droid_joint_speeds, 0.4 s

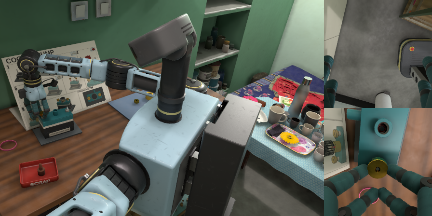R joints 87 6 -77 41 -101 96 53, 615 -92 116, 0 0 -100, -95 33 0, 20, tips 18 -18 131, 19 18 130, -19 6 131, -19 -6 131. L joints 31 119 -26 111 -64 88 -83, 338 472 220, 0 0 -100, 0 -100 0, 112, tips 19 66 131, 19 -66 131, -19 -66 131, -19 66 131. Torso joints 634. Base. Camera -160 576 811, 32 -78 -55, -89 -44 11

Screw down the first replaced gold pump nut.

[0.02, -0.09, 0.01, -0.21, -0.03, -0.01, 0.78, 0.96, 0.002, 0.009, -0.002, 0.000, -0.011, -0.004, 0.000, -0.011, -0.006, 0.000, 0.011, -0.006, 0.00, 0.00, 0.00, 0.00, 0.00, 0.00, 0.00, 0.00, 0.000, 0.000, 0.000, 0.000, 0.000, 0.000, 0.000, 0.000, 0.000, 0.000, 0.000, 0.000, 0.000, 0.000, 0.000, 0.000]
